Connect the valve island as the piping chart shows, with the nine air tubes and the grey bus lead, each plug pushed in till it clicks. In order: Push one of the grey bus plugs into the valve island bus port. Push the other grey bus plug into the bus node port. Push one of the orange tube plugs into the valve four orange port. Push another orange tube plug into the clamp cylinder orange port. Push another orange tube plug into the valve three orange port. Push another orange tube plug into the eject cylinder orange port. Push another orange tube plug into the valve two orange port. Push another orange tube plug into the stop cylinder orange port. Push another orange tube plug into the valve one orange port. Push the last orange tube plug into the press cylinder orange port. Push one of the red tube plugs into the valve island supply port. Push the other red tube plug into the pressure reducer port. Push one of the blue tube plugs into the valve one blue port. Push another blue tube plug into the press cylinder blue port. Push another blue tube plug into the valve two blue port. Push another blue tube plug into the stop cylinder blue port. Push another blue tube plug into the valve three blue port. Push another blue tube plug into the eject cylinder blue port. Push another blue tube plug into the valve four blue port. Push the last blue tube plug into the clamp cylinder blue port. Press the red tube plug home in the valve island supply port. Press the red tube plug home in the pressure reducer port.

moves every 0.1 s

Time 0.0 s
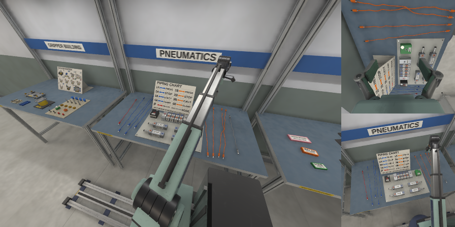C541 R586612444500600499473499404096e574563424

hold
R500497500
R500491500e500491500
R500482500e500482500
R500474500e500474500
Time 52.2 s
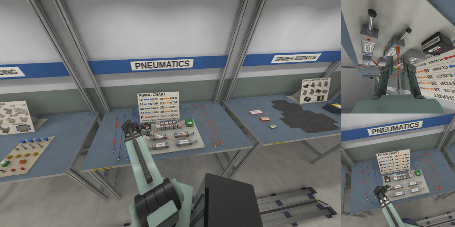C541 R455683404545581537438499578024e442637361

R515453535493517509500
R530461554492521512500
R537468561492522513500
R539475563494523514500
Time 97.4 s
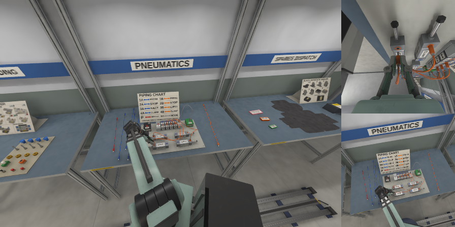C541 R463690387556583506491499600010e443640362

hold
R499502499
R498505499
R498508499
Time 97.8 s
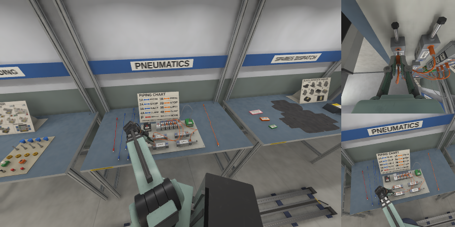C541 R463691387556582506491499600010e443640362

R499509500
R499508500
R500507499
R500505499
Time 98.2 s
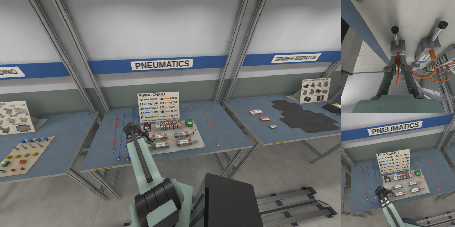C541 R463694387556582507491498600010e443642362

hold
hold
hold
hold
R501505499
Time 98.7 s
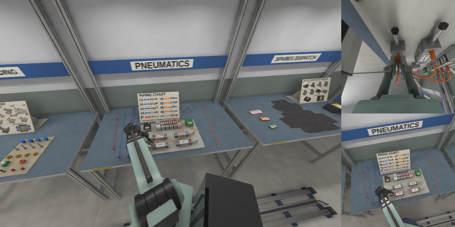C541 R463694387556582507491498600010e443643362

R501508499
R501510499
R501511499
hold
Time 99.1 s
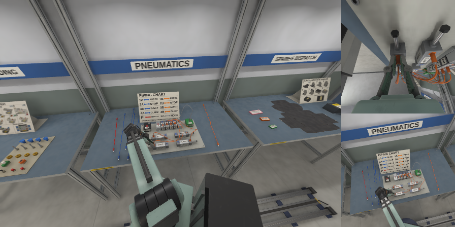C541 R463696387557582507491498600010e442645362

hold
R500502499
R500498499
R500497499
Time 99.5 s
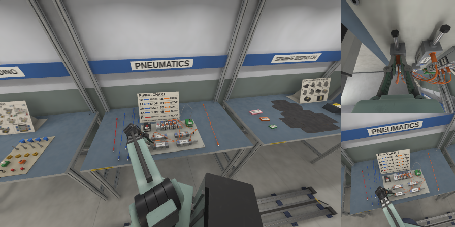C541 R463696387556582506491499600010e442644362

hold
hold
R500497499499500499515
R500497499499500499514
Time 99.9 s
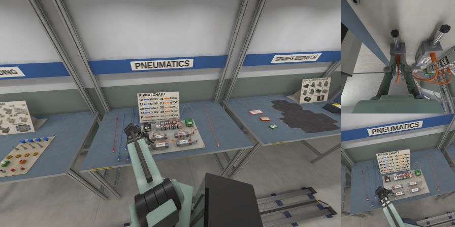C541 R463696387556583506491499600010e443644362

hold
hold
R499499500
R494491499
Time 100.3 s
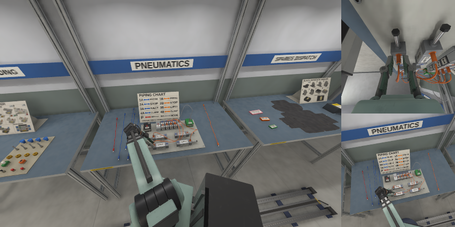C541 R463695386557582506491500600024e442644362

R487479499
R481465500500501501500
R482456503500503503500
R503454512500508508500
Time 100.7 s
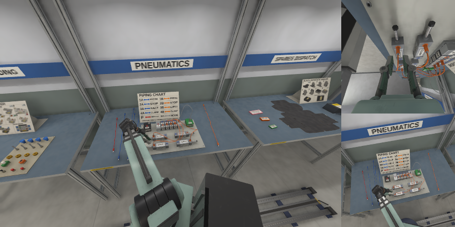C541 R457683387555583505493499600024e439635363

R528459522500513513500
R550467531500516516500
R560475535501517517500
R564483537502517517500
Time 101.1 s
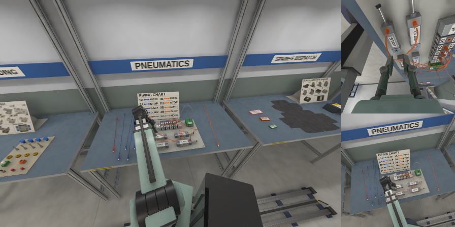C541 R470673395541591497509499600024e455622374

R565488536503517516500
R566491535504517515500
R565493535505517515500
R565495536505517515500
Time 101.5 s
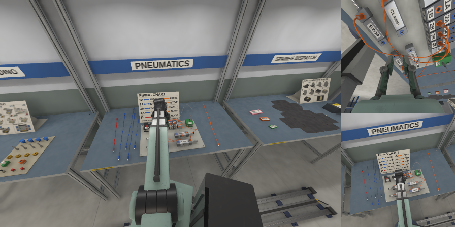C541 R495669409518598495532499595024e482616387

R564496537506517515500
R564497538507516514500
R564498538508516514500
R565499539509516514500
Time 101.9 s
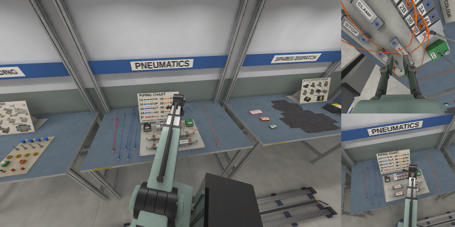C541 R517668423500600501550499587024e510613397

R565500541509517514500
R564502542510517513500
R563504543510517512500
R562506545511517511500
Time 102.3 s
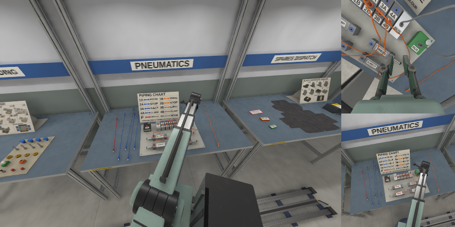C541 R539668437485598514567500575024e536614406

R561508548512517511500
R558510550512517511500
R554512552513517510500
R551514554513518509500
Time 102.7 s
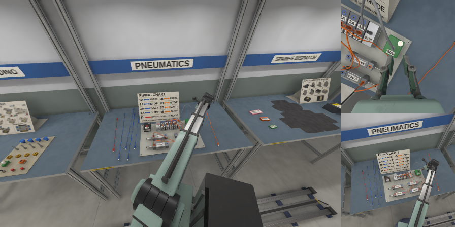C541 R559672455477592531580500560024e559619414

R548516556513518508500
R545518559513517507500
R543520561514517507500
R541521564514517506500
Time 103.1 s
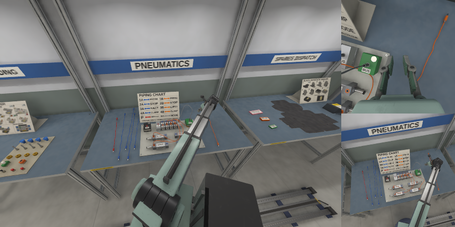C541 R575678475477584549591500542024e575628424

R540522564515517505500
R539522565515517504500
R537522565515517504500
R537522566515517503500
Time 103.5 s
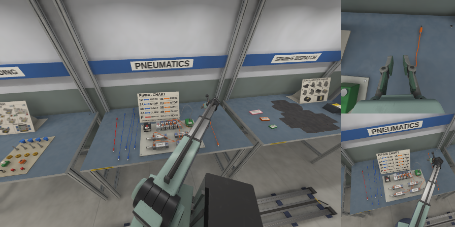C541 R589686498484573567597500523024e585641436

R536524565514517502500
R533522560514516501500
R528520553512514501500
R521515541510511500500
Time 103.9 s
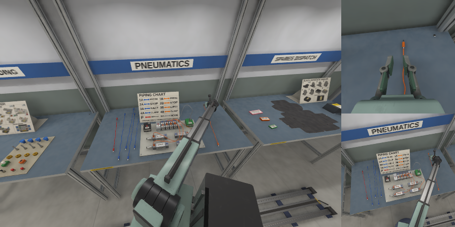C541 R600692516495563578600500506024e590653450

R514511529507508500500
R507506516
hold
hold
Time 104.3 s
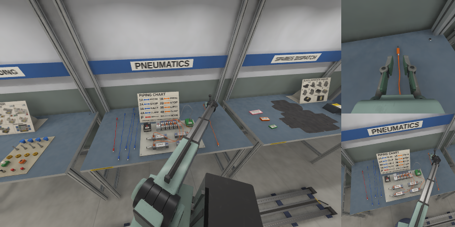C541 R604695523501558582600500499024e592659455

hold
hold
hold
R499511512
R499521524499499500500
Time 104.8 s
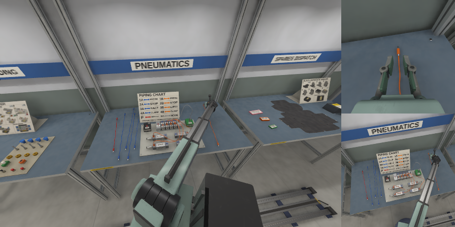C541 R603697525501558582600500499024e591659456

R500530534
R501531535499498500500
R501526526
R500520517501499500500
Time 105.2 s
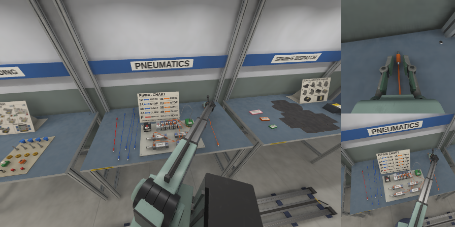C541 R604706535499559581600500501024e593668467

R499513508
hold
hold
R500504502500500500490
R500504502500500500490
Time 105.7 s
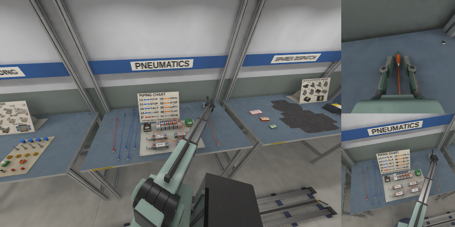C541 R604708537499557582600500501024e593671469

R500504502500500500490
hold
R500504502499500500484
R500504502499500500500
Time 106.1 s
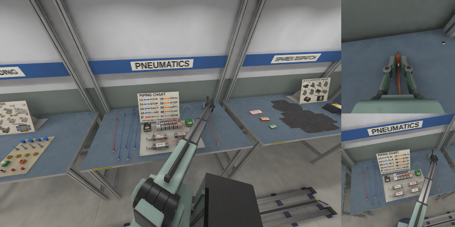C541 R604708537499557582600500501011e593671469

hold
hold
R500502501
R500494499497500500500
R499483495494500500500
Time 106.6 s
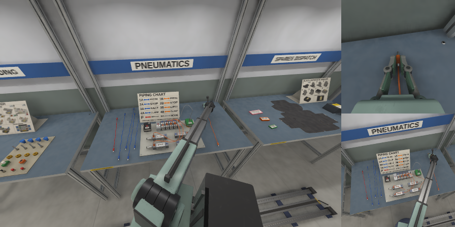C541 R604708537499558581600500501010e593670469

R495469482490497499500
R488461466487495499500
R481460450485491499500
R475464440484489499500
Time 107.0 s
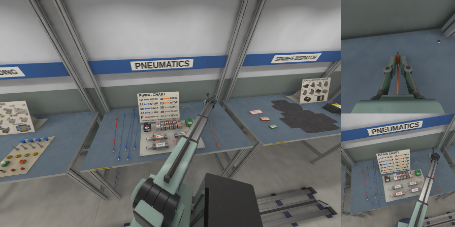C541 R601698530497567574600499505010e591655464

R473467434484488498500
R472470432484487498500
R471472431485487497500
R469473432485486497500
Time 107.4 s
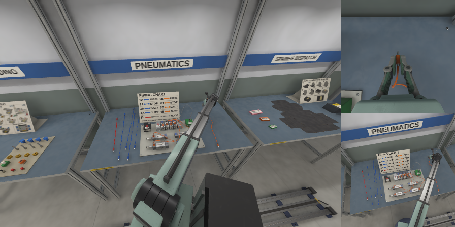C541 R591686505488581558598499521010e586638450

R467473432485486496500
R466473432485486496500
R465475432485486495500
R464476432485485494500
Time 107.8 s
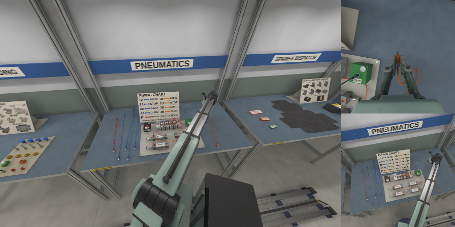C541 R579676481485590541593499537010e576625436

R462477433485485493500
R459477435485485493500
R454479438485485492500
R450482442485484491500
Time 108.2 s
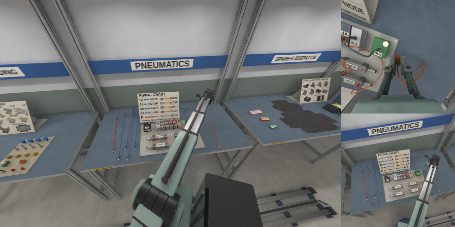C541 R567669461487596525586499551010e562615424

R445486448485484490500
R440488454485484489500
R433491464485484488500
R427493473485484486500
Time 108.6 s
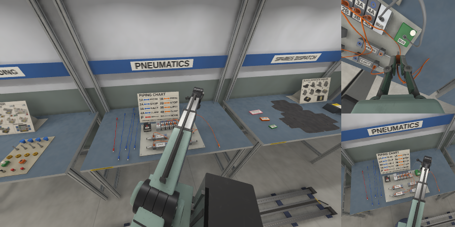C541 R545664442498600504574499568010e539610417

R423496482486484485500
R423499489486484485500
R423502496487485485500
R423506503488485484500
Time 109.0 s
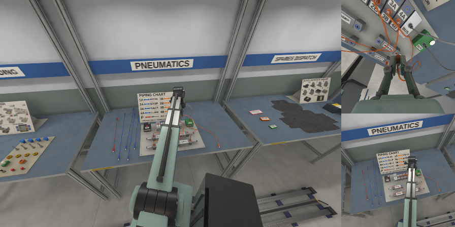C541 R522663437514598490561499579010e507610419

R422510508489486483500
R424514511489486483500
R428523512490486483500
R435533512491487483500
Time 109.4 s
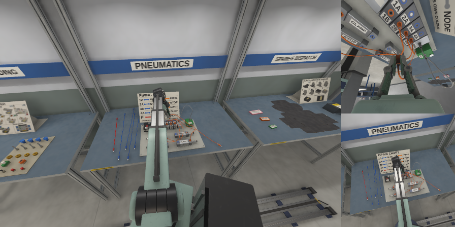C541 R493668440539590481544499590010e473618427

R449541511494489486500
R464544508496492489500
R481539505
R491530502
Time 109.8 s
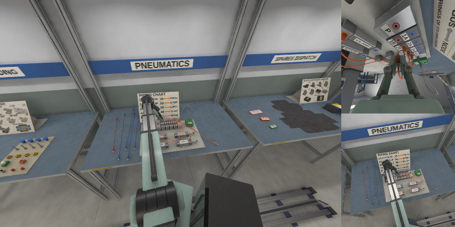C541 R479681443554582481535499594010e453634430

R498517501
R499508500
hold
hold
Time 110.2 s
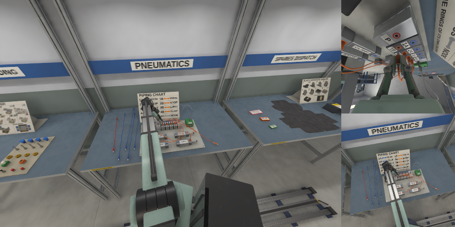C541 R478687443554582481534499594010e453638431

hold
R501504501
R501508501
R501511501
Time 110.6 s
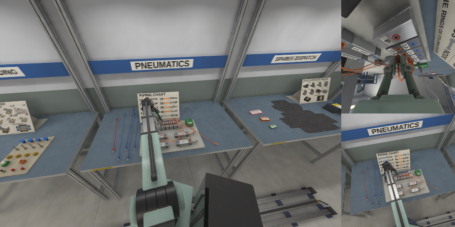C541 R478689444554582481534499594010e453639431

R501510501
R501509500
R501508500
hold
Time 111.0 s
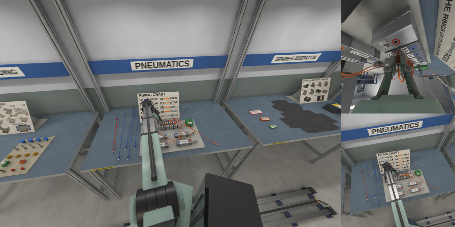C541 R478691444554582481534499594010e453642431

hold
hold
hold
R500505499
R500509499
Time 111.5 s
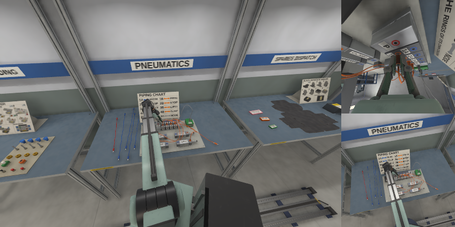C541 R478692444554582481534499594010e453642431

R500511499
R500512499
R500511499
hold
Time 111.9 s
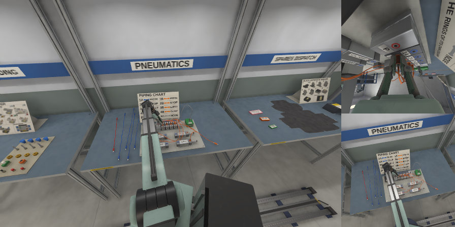C541 R478694444555581481534498594010e453644431

R500503499
R500499499
hold
R500498499
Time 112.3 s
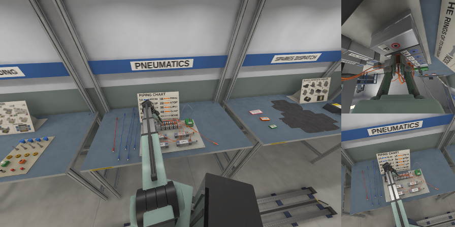C541 R478693444554582481534499594010e453644431

hold
hold
R500499499499500500514
hold
R500499500
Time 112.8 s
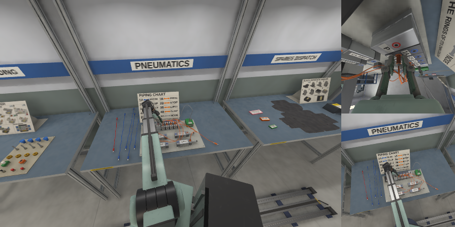C541 R478693444554582481534499594020e453644431

hold
R497495502
R490485503
R483472506501499500500
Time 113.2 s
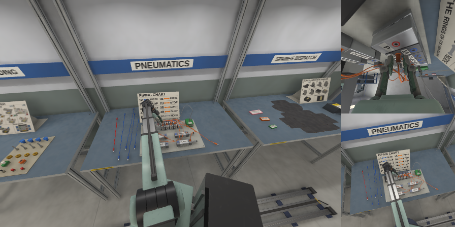C541 R477691444554582481534500594024e452642431

R478459507501496501500
R487455504502490505500
R506458496502481509500
R525467489502473513500
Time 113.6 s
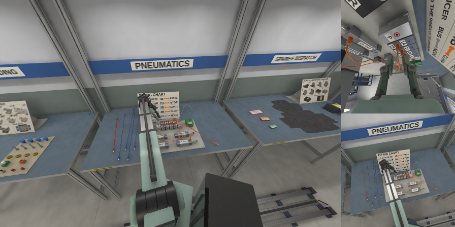C541 R473677445552585488524499597024e450628429

R537475484502469515500
R542483483500468516500
R543489483499468516500
R544492483498468516500
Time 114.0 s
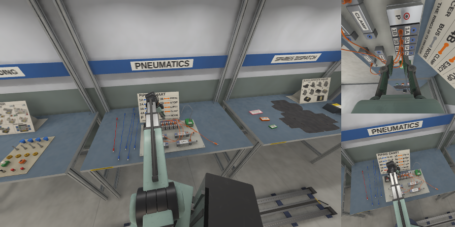C541 R486670440536593505487500599024e469618413

R546495483496468515500
R547496483495468514500
R548497483493468514500
R548499482492468514500
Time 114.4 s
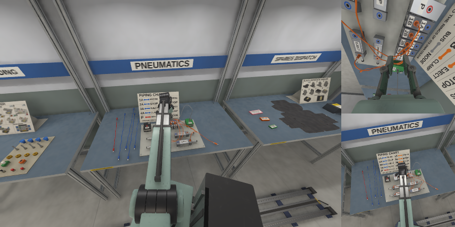C541 R502668434516598509451499587024e492615404

R548501482490468513500
R548503482489468511500
R547504484488468510500
R547506484487468509500
